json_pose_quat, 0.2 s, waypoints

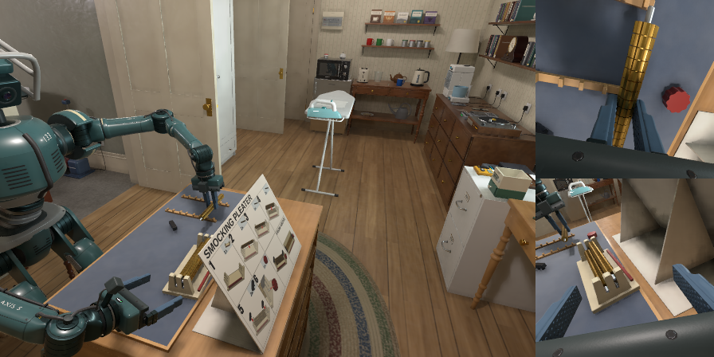R 663 -159 959, 27 92 -28, 96 -29 0, 110. L 561 294 912, 13 0 -99, 99 2 13, 20. Base. Camera 1064 -587 1534, -27 85 -45, 95 32 2
{"right": {"position": [0.663, -0.159, 0.959], "rotation": [0.360, -0.641, -0.477, -0.482], "gripper": 0.110}, "left": {"position": [0.561, 0.294, 0.912], "rotation": [0.044, 0.699, 0.713, 0.045], "gripper": 0.020}, "base": [0.000, 0.000, 0.000]}

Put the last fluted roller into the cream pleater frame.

{"right": {"position": [0.662, -0.159, 0.959]}, "left": {"position": [0.564, 0.274, 0.919], "rotation": [0.060, 0.696, 0.713, 0.064], "gripper": 0.000}}
